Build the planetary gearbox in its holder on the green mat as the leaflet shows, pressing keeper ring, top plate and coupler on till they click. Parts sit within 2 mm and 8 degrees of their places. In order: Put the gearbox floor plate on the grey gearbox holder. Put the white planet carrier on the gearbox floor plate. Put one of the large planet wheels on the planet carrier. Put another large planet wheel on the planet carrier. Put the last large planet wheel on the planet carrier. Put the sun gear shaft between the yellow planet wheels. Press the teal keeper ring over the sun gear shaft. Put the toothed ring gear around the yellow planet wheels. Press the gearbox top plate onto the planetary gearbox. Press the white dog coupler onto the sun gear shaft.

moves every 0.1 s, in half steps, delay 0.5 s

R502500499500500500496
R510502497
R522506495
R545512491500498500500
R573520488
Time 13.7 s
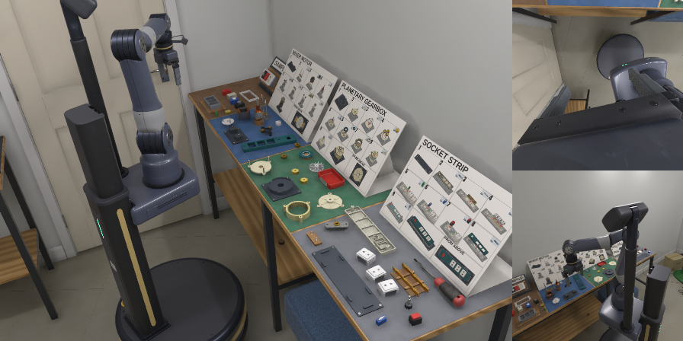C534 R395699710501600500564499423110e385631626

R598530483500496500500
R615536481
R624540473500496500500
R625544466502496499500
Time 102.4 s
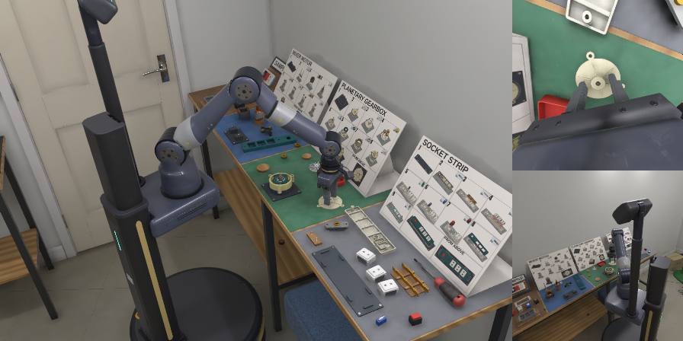C534 R540777595500600500445500416042e476664606

R500498500500500500467
hold
hold
hold
hold
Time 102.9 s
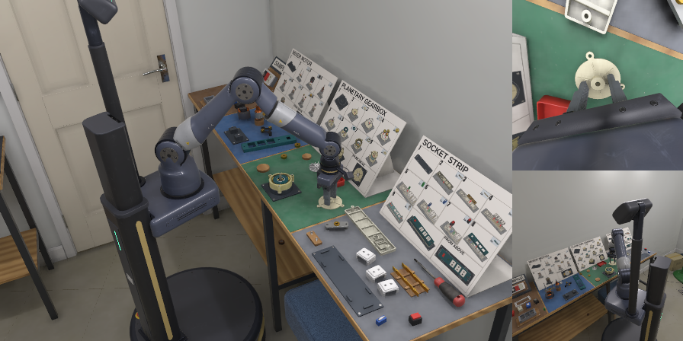C534 R540777595500600500445500416033e476664606

R496484500
R493466504500496500500
R481442511499488498500
R463430520500476500500
R435434535500458500500
R415452549500444500500
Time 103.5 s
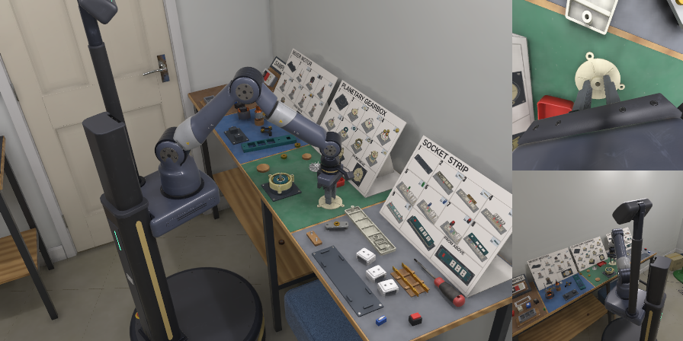C534 R540777595500600500445500416024e476664606

R404462554500438500500
R403468555500436500500
R401468556501434502500
R404470554501436502500
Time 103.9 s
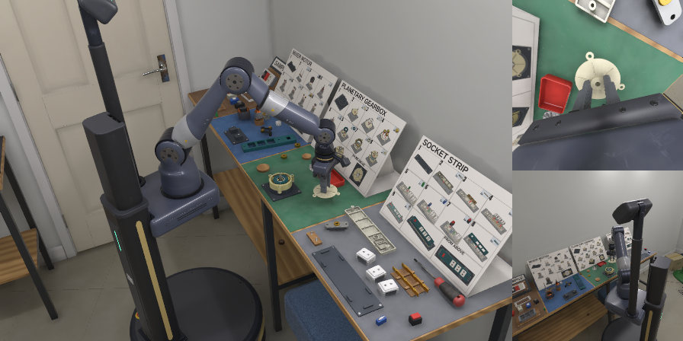C534 R535764598500600500457500410024e469656608

R420482546500448500500
R439494534500460500500
R465510519501476502500
R484520509501488502500
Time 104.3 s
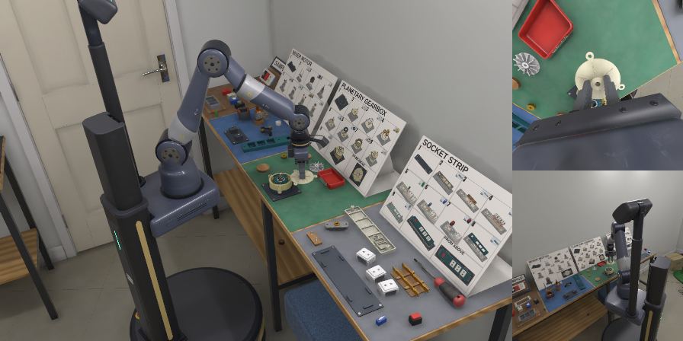C534 R514756610501600500504500400024e452643614

R495516503
R498506501
hold
hold
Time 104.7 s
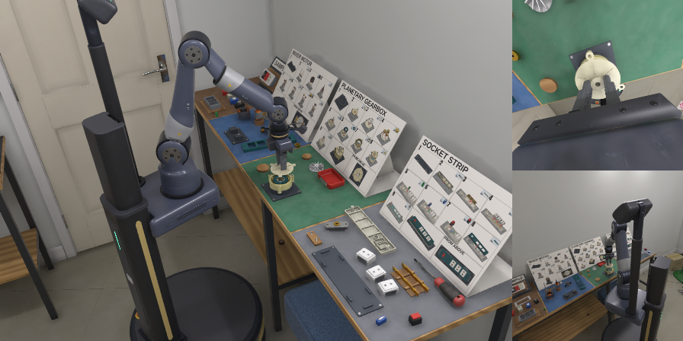C534 R498753619501600500539500408024e438636618

hold
hold
hold
R502500499
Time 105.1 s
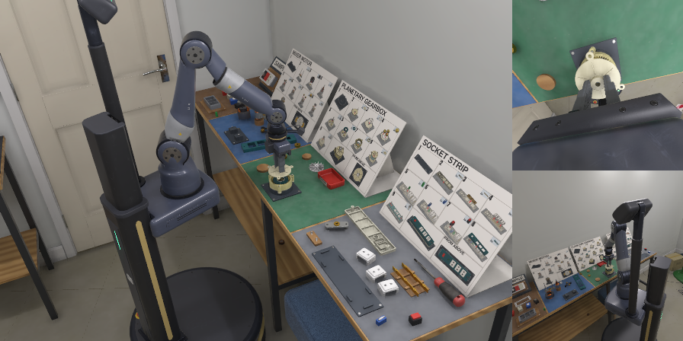C534 R497756620500600500542500409024e439637618

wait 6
R497504499
R496508500
R497512499
R499516498
R500526500
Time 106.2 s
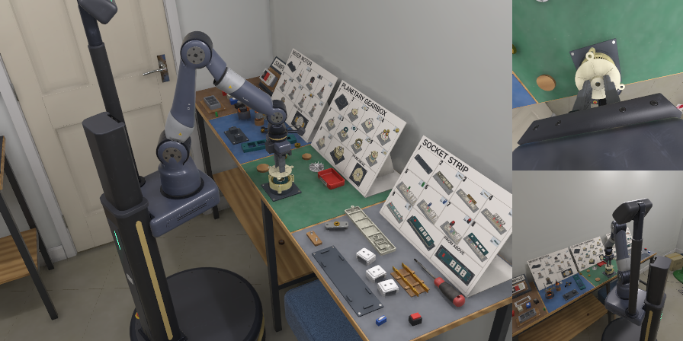C534 R498756620500600500542500409024e439637618

R500532500
R500530500
R499522498
hold
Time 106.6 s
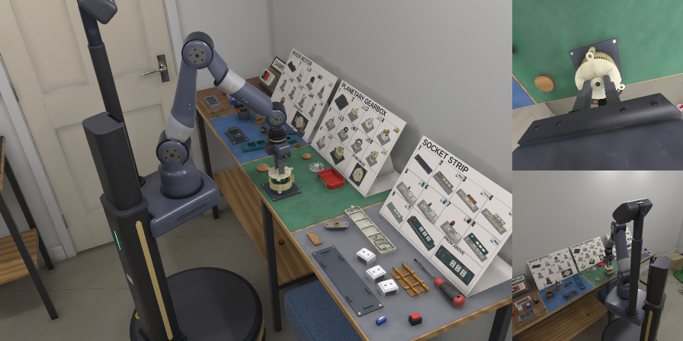C534 R497759620500600500542500409024e440637618

hold
R497498499
R497494499
R500492500
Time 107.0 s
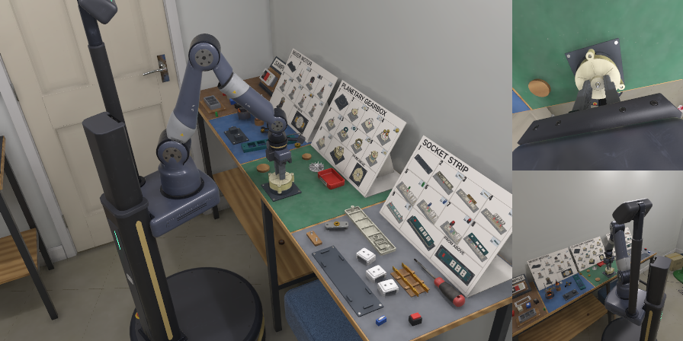C534 R498765620500600500542500409024e445639619

hold
hold
hold
hold
hold
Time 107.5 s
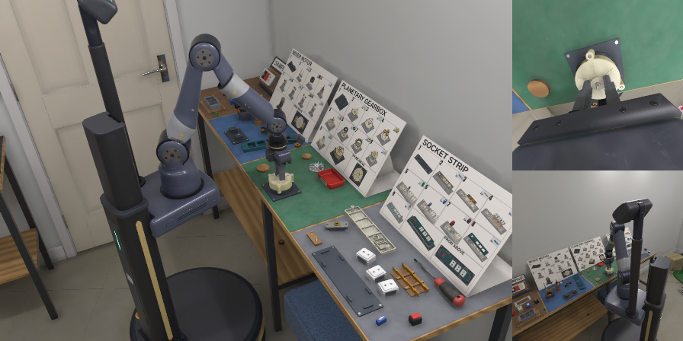C534 R497765620500600500542500409024e445639619

hold
R499502498
R499506498
hold
R500500500500500500514
R500500500500500500512
hold
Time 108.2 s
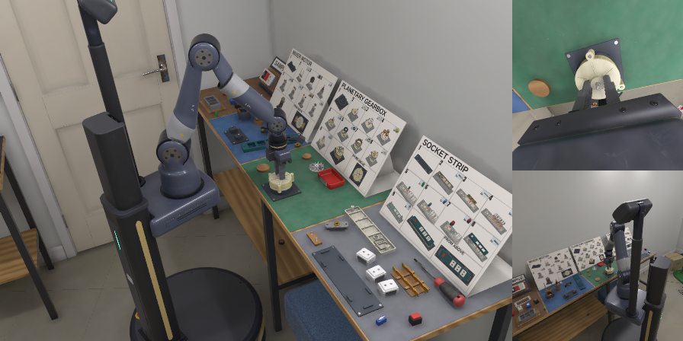C534 R498764620500600500542500409024e445639619

hold
hold
hold
R498486501
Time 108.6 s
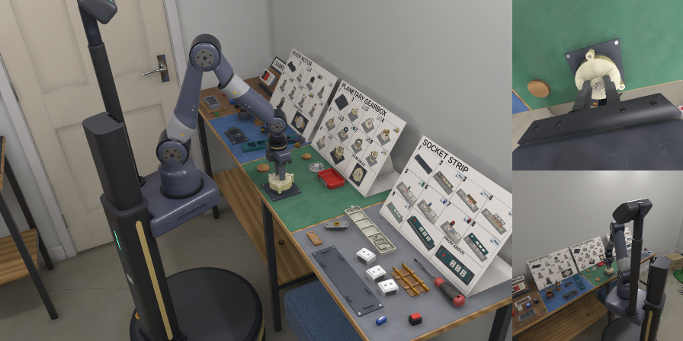C534 R498765620500600500542500409030e446640619

R498470505500502500500
R498458522500506500500
R498458542500512500507
R499474573500522500500
R500494600500530500500
R500508621501534502500
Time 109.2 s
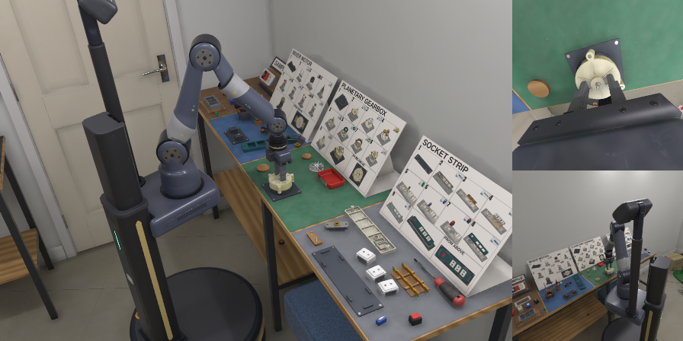C534 R497764620500600500542500409036e445639619

R500512630501536502500
R500512634500538500500
R500512634502538499500
R499512632503538501500
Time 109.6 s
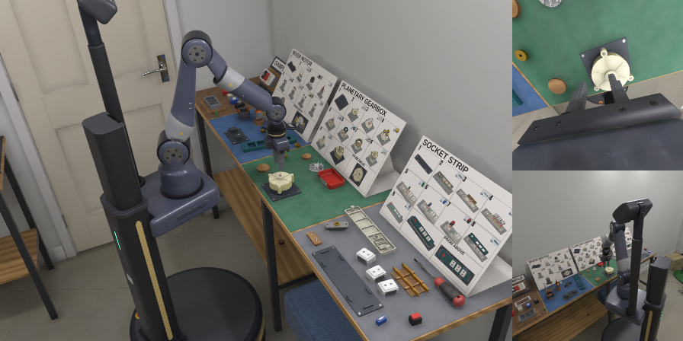C534 R497756630500600500532500405043e439637622

R498512633503540501500
R499512635501540502500
R500512634501538502500
R500512634502538499500
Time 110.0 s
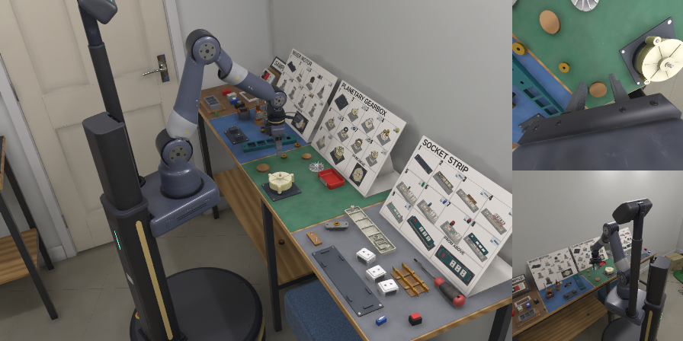C534 R498758657500600499506499400043e443640634

R499512632502538499500
R499512632503538501500
R500512630503538501500
R500512630502538499500
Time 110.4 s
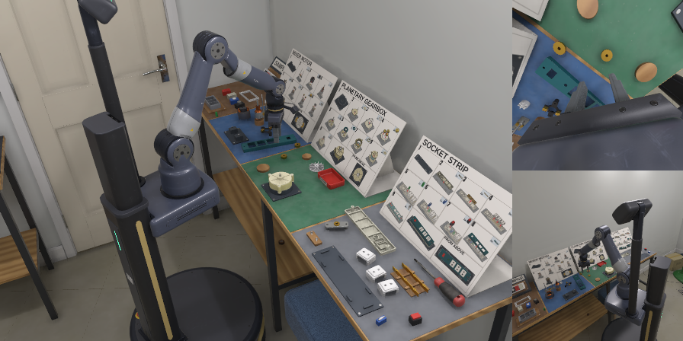C534 R498761686500600499477499403043e447647649

R501512623502534499500
R499516598500528500500
R500520571500520500500
R500524538502512499500
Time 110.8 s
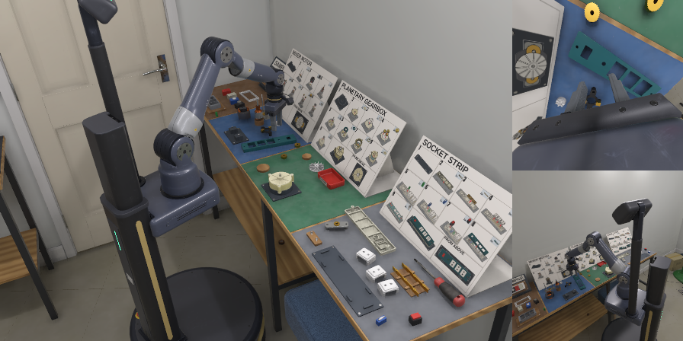C534 R499763716500600499450499413043e450658665

R501526515
R502516504503502501500
hold
hold
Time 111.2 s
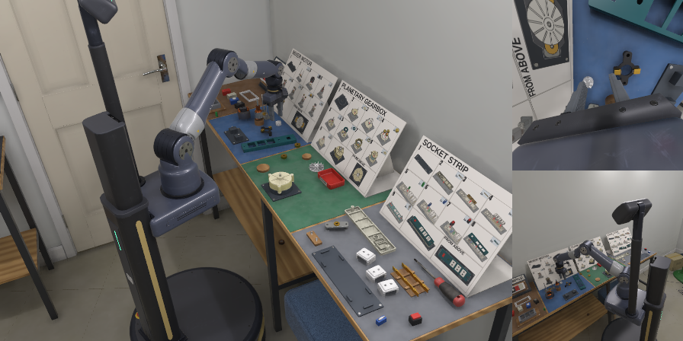C534 R499766742500600499430499429043e452674680

hold
hold
hold
R500496496
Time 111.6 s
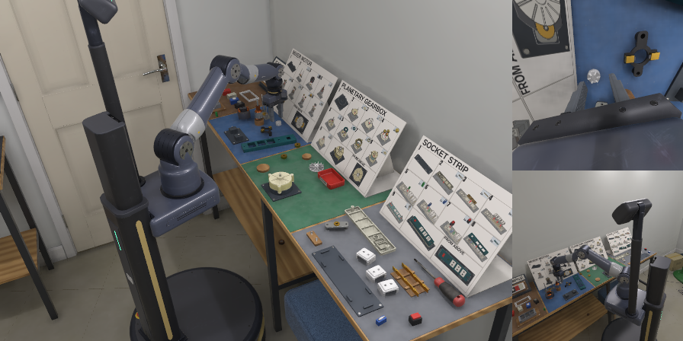C534 R499772748500600500426500433043e453681684

hold
hold
hold
hold
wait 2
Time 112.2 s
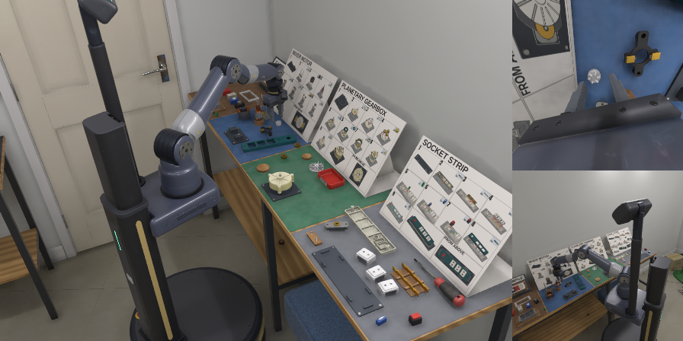C534 R499771747500600500426500433043e453681684

R506508499
R512520500
R512526500
R504526498
R501518497
R499508498
R499502498
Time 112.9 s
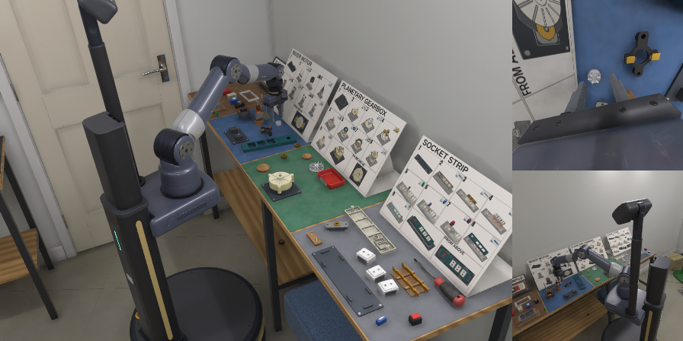C534 R500772747500600500426500433043e453681684

hold
R499498498500500500460
R499498498500500500460
R499498498500500500462
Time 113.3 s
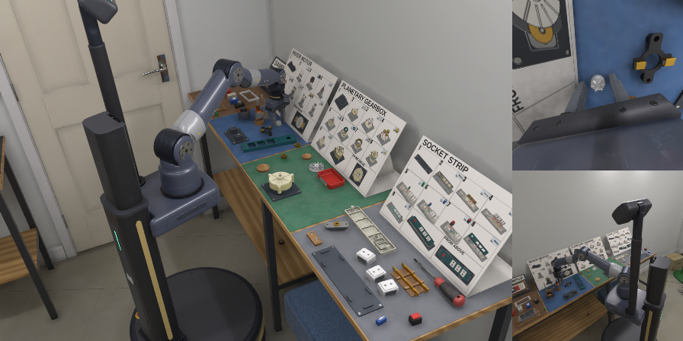C534 R501778748500600500426500433043e455685685

hold
hold
hold
hold
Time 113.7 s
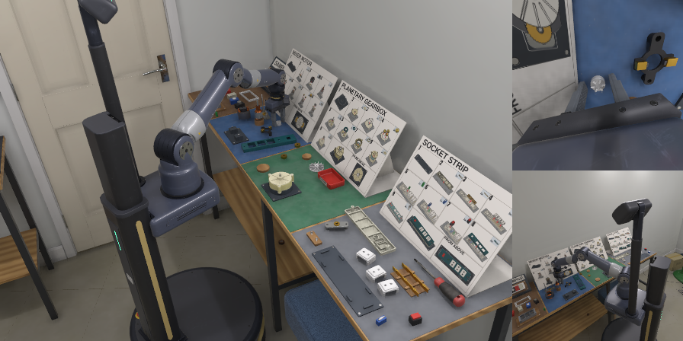C534 R501778748500600500426500433038e455685685

hold
R500484496
R501468493
R500448479500498500500
R499438460
R498448426500496500500
R499466398500492500500
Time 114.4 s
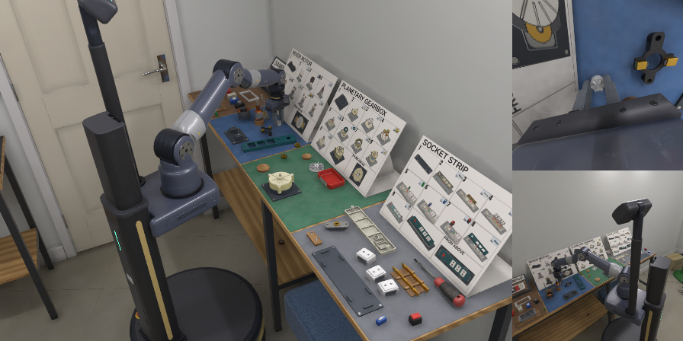C534 R501778748500600500426500433025e455685685

R499478377500492500500
R498484367500492500500
R497486365500492500500
R498488367498490501500
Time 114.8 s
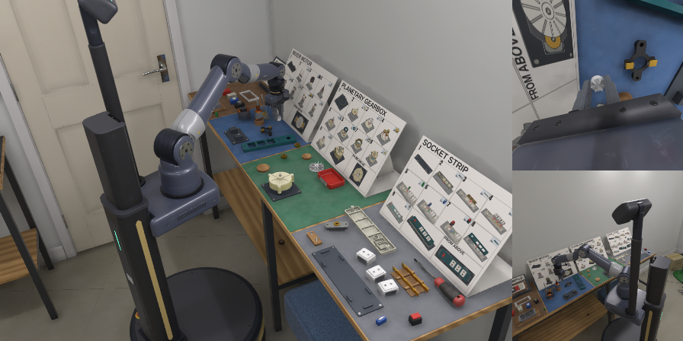C534 R501768744500600500426500433025e453677681

R498488362497490499500
R496488363499492498500
R496488368500492500500
R498488367498490501500
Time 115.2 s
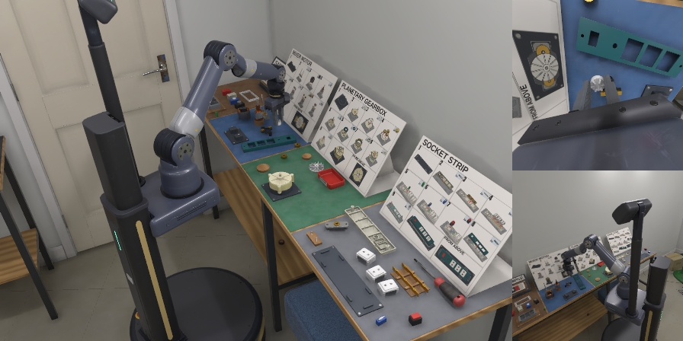C534 R500763719500600501430501428025e451659666

R500488366498490501500
R500488366499492498500
R499488364499492498500
R497486365497490499500
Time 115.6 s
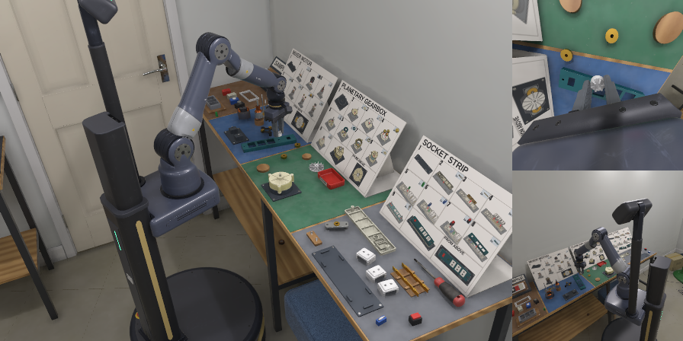C534 R499761689501600501436501424025e448647650

R499488368498490501500
R500490375498492501500
R500492395497494499500
R500494420497494499500
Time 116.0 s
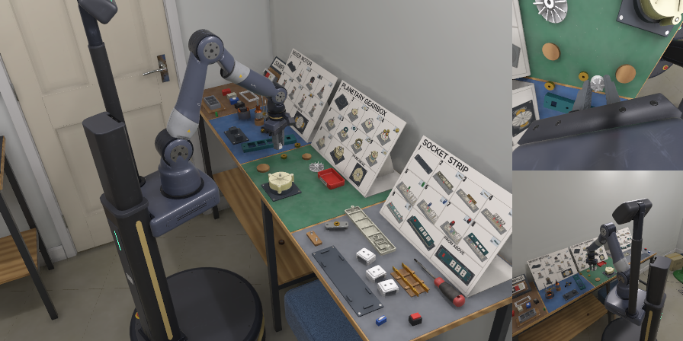C534 R499758660500600501441501419025e443640635

R501504452
R503512476
R502512492
hold
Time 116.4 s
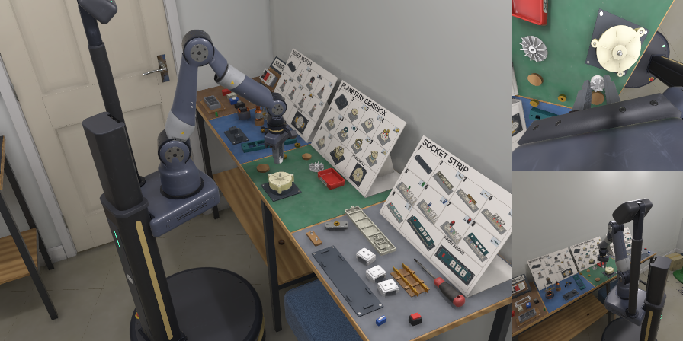C534 R498756632500600501447501415025e439637622

hold
R500498500
hold
hold
